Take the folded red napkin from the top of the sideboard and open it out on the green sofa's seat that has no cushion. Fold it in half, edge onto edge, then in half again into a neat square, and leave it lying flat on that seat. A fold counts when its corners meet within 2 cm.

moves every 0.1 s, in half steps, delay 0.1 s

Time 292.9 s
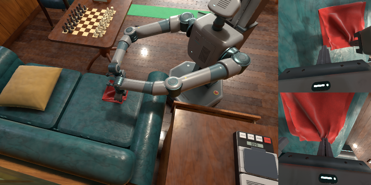C561 R463789416528596493524500597002e478718499 L453780382488599503524500597000e544702364

R500504500493500471500
R500504500494500482500
R503506500 L503498503
L505500512500502503500
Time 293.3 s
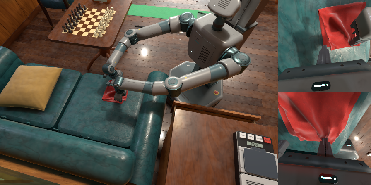C561 R463790416541591490524500597002e479721496 L453780382488599503524500597000e544702364

R502504501500500500500 L510502526499506504500
L517506548499510507500
L521506566501514508500
L524508582501516511500
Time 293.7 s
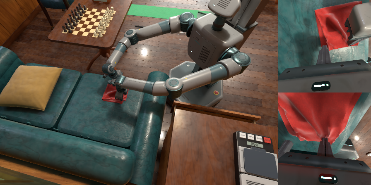C561 R463790416541591489524500597002e479721496 L455781388485599503528502596000e546701361

L525510583501516511500e506496487
L524516574501514508500
L519522562501512506500
L513530544
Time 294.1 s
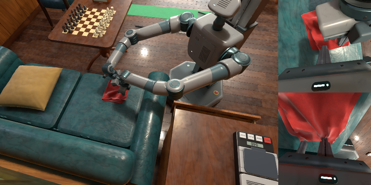C561 R463790416541591489524500597002e479721496 L458784400480598504535503594000e546701360

L509534530
L506530515
L504526508502500501500
L503520503
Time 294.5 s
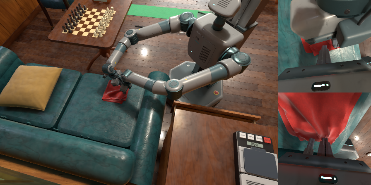C561 R463790416541591489524500597002e479721496 L459789404480598505537503593000e546704361

L502514501
hold
L501502498
hold
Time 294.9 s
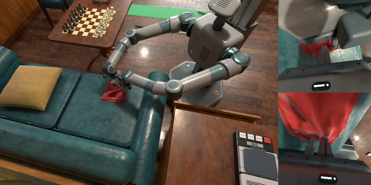C561 R463790416541591489524500597002e479721496 L459791404480598505537503593000e546705361

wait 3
L501500498
hold
hold
L500500497
L499500494
L498500490
L497500485
L494500479
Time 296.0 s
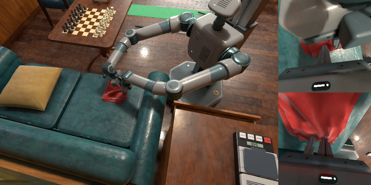C561 R463790416541591489524500597002e479721496 L459791404480598505537503593000e546706361

L493500476
L492500478
L494500479
L496500483
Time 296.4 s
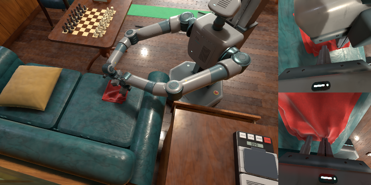C561 R463790416541591489524500597002e479721496 L458791400480598505537503593000e546706361

L497498485
hold
hold
hold
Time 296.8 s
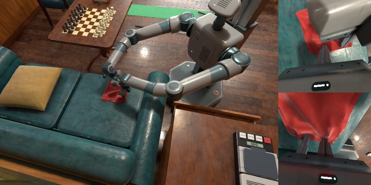C561 R463790416541591489524500597002e479721496 L457791398480598505537503593000e546706360

hold
L500500497
L498500490498498499500
L496500483500498497500
L495500478500496497500
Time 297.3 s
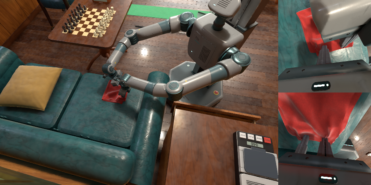C561 R463790416541591489524500597002e479721496 L457791397480598505536503593000e546706361

L493500474500496497500
L493500474498494496500
L492500472498494496500
L493500474499494494500
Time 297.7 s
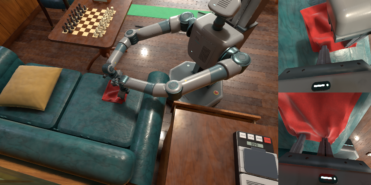C561 R463790416541591489524501597002e479721496 L455791393483598504533502594000e546707362

L494500472499496494500
L495500475499496494500
L498500477498496496500
L497500482
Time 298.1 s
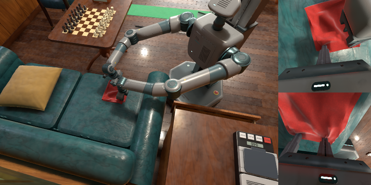C561 R463790416541591489524501597002e479721496 L454791389486599504531501595000e545708365

hold
L501500493500498500500
hold
hold
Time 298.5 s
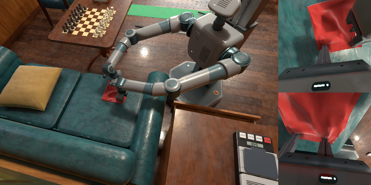C561 R463790416541591489524501597002e479721496 L454791388486599504530501595000e545708366

hold
R503502500502500501510 L501502498
R503500500502500501505
R503496500
R502494501500500500503
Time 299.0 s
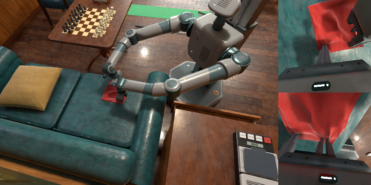C561 R463790416541591490524500597004e479721496 L454791388486599503530501595000e545708366

R502492501 L502500501
R499482502 L502490501
R495472503500500500503 L502478501500500500510
R491458508499500504500 L503460500500498500507
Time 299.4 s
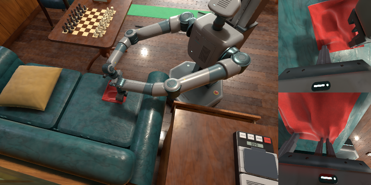C561 R463789417541591490524500597016e479720497 L454791388486599503530501595000e545708366

R489450517497500510512 L501446498500494500520
R487454531491502524500 L498442493502486501500e497466497
R486460545486504535511 L495446491503478500521
R486470558483506543500 L493448486503472500500
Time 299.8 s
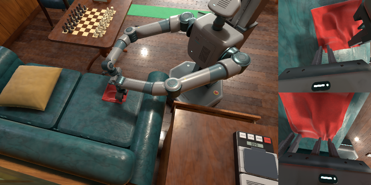C561 R461782421531594486525506597039e478716506 L453782387486599503524500597036e544702364

R489472561480506546506 L492450488504470498509
R492474553483504540500 L493458489503474500500
R496478543486502533500 L495466491503480500500
R497484526491500521500 L499480494503486500500
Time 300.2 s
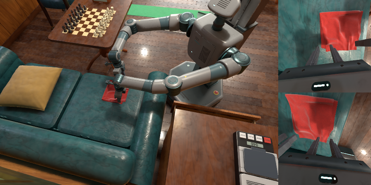C561 R459778429511597477524520595045e480714526 L452776385486599503511499599045e544699366

hold
hold
hold
hold
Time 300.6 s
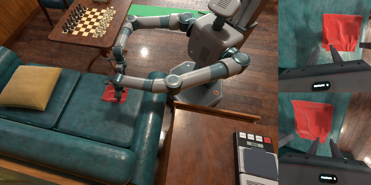C561 R458777431504597474523524594045e481713529 L451774385487599503506498600045e544698366

hold
hold
L503496500
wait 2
R481498498505500497512 L505498504500504500515
R459496493511500493534 L509500508498506499540
R432496482519500487500 L514504517498510499530
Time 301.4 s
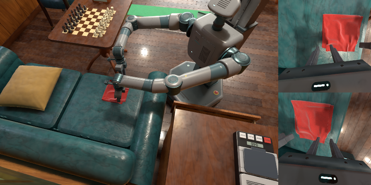C561 R456777431506597476523522595079e480713527 L452774385487599503508498600086e544698366

R416496470524500483511 L522510526497514497524
R421500445524498483500 L535518552497516495500
R437506422523498488509 L547526578496518492516e492508516
R457514405519500492500 L555534597496518489500e490512528
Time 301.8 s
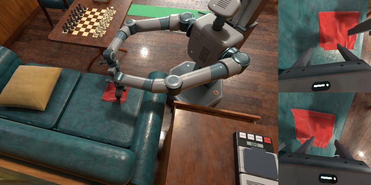C561 R445777426514598487524510597099e477711505 L455776390489599502514499599123e544699365

R470520401517500498500 L555538603496516489500e489514535
R482524418e515498359 L546542582496512492500
R492524444507500504500 L532542555
R499520470 L518540528500504497500
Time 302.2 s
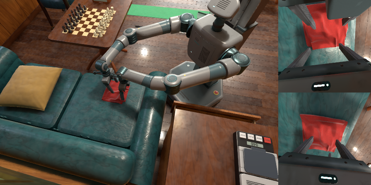C561 R439781410518598495524500597099e479710482 L463784406494600500523501597126e543700369

R501518486 L510538516
R502514494 L505534507
R503510497 L502528501
R501506498500500500500 L501522498
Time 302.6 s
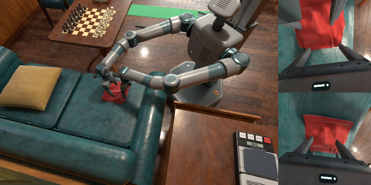C561 R439784409516599496524500597099e479711479 L464790408495600501524500597126e543704371

L503516500
L503508500
R503498500
hold
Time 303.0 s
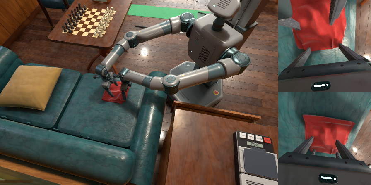C561 R439785408517599496524500597099e480712479 L464791408495600501524500597126e543705371

hold
R503506500
R501516498 L503504500
R501526498
R500532497
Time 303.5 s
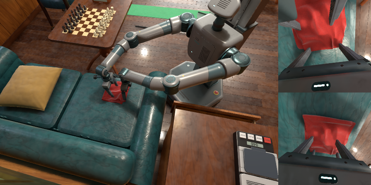C561 R439787408517599496524500597099e480713478 L464791408495600502524500597126e543706371

R501528498
R501520498 L503506500
hold
hold
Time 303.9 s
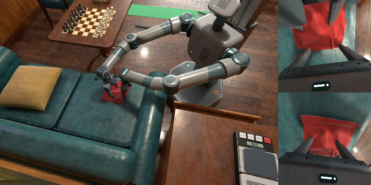C561 R439791408517599496524500597099e481715477 L464791408495600502524500597126e543706371

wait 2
R499500502
R496500502
R489500504
R483500504500500503500
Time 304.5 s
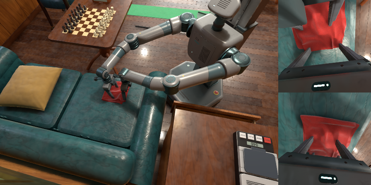C561 R438791408517599496524500597099e481715477 L464791408495600502524500597126e543706371

R478500505502500504500
R475500508502500507500
R476500507
R479500506
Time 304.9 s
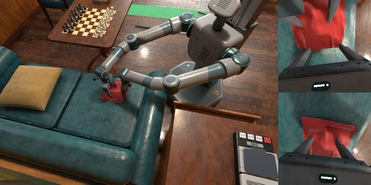C561 R435791409515599497524500597099e481714475 L464791408495600502524500597126e543706371

hold
R493500502500500503500
hold
hold
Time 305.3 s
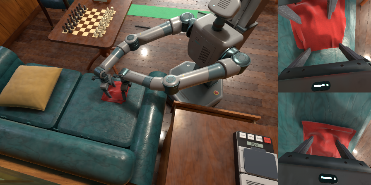C561 R433791409514599497524500597099e481714474 L464791408495600502524500597126e543706371

hold
hold
L503502500500500500500
L503500500503500500500
L503494500507500498500
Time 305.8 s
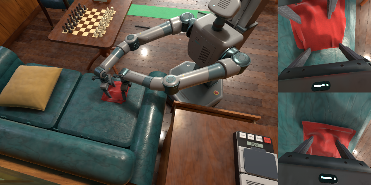C561 R433791409513599497524500597099e481714474 L464791408495600502524499597126e543706371

L503490500510500498500
L501486496513500497500
L501486493513500497500
L497488487
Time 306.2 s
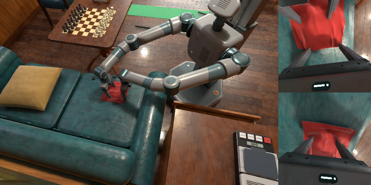C561 R433791409513599497524500597099e481714474 L464790407496600507524494597126e543706369

L494492482
L493496476
L492498475
L490498474
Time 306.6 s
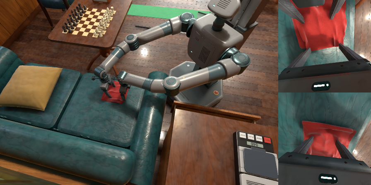C561 R433791409513599497524500597099e481714474 L462789404497599510524491597126e543707368

L489498475
L487498479
L485498480
L482496480
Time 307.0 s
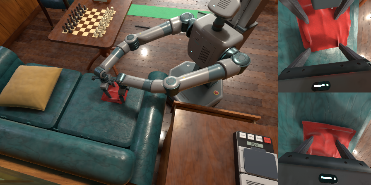C561 R433791409513599497524500597099e481714474 L460789401497599510524491597126e543707370

L484496479
L487496481
L490498487
L495498493
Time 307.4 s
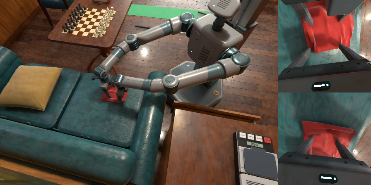C561 R433791409513599497524500597099e481714474 L457789398497599510524491597126e542708374

L498498496
hold
hold
hold
L504492501
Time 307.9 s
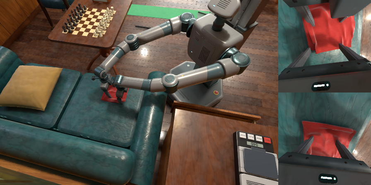C561 R433791409513599497524500597099e481714474 L457789397497599510524491597126e542708375

L509488502
L518482507500500497500
L527482514
L538486529501500493500
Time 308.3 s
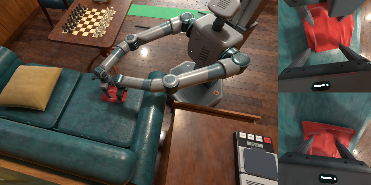C561 R433791409513599497524500597099e481714474 L459787398498600509524492597126e543707372

L546492535501500493500e504490480
L543502533502500491500
L534510525
L521516515
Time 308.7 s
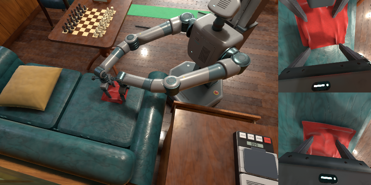C561 R433791409513599497524500597099e481714474 L465787403501600510523490597126e543705369

L512516507
L506514502
hold
L502504501
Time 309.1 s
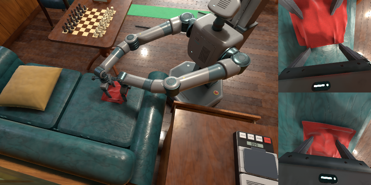C561 R433791409513599497524500597099e481714474 L466790404502599510523490597126e544707368

hold
hold
L501502498
L500502497
L497502497
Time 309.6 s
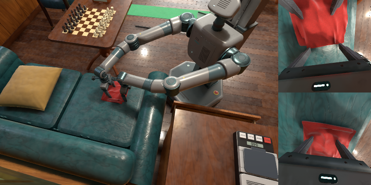C561 R433791409513599497524500597099e481714474 L466790404502600509523490597125e543707369

L494500495
L492500494
L491500492
L492500491
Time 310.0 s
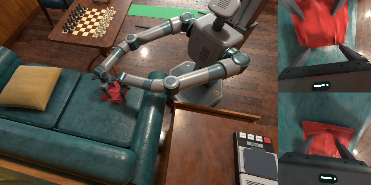C561 R433791409513599497524500597099e481714474 L464790403502600509523490597126e543707371

L492500491
L494500492
hold
L497500497
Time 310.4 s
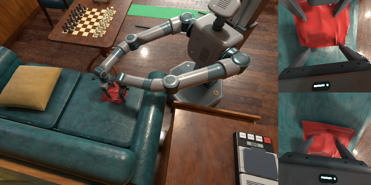C561 R433791409513599497524500597099e481714474 L463790402502600510523490597125e543708372

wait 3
L503500500
hold
hold
L503496500
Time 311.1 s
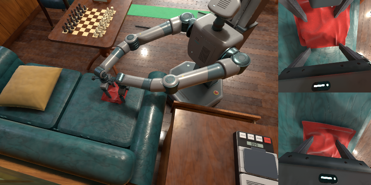C561 R433791409513599497524500597099e481714474 L463790402502600509523490597126e542708373

L501490498
L501482498
L494478495502500501500
L483476489502500504500
L470482480502500510500
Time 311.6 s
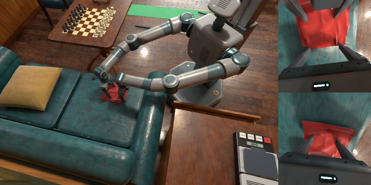C561 R433791409513599497524500597099e481714474 L462788401502599510523490597126e542707373

L460490473503500513500
L462498474503498513500
L470506480502498510500
L483506489
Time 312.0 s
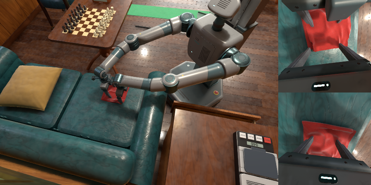C561 R433791409513599497524500597099e481714474 L455787397496599512523489597126e542707375

hold
L498500499500500503500
hold
hold
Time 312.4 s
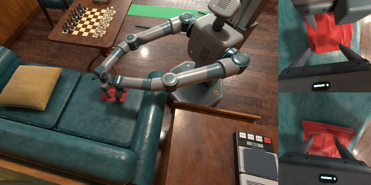C561 R433791409513599497524500597099e481714474 L454787397494599512523490597126e542708376

hold
L503500503499500502500
L504502508497500500500
L504506511496500502500
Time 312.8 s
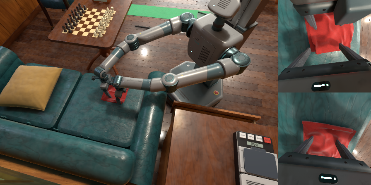C561 R433791409513599497524500597099e481714474 L454788397494599512523490597126e542708376

L504510514493500502500
L504512511
L504512508
L503508505
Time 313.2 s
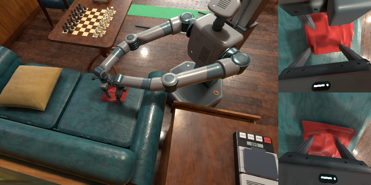C561 R433791409513599497524500597099e481714474 L454790399493599509523493597126e542709377

L503506503
hold
L507502501
L510502500
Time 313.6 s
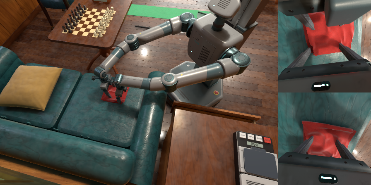C561 R433791409513599497524500597099e481714474 L454790399493599508523494597126e542709377

L514500501
L514500501
hold
L510502500498500499500
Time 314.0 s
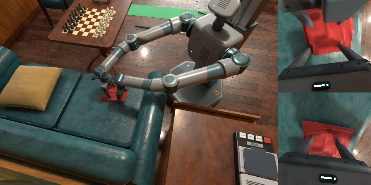C561 R433791409513599497524500597099e481714474 L455790399492599508523494597126e542709374

L506506499494500501500e498498509
L506506499493500502500
L504508501493500502500
L504506501496500502500
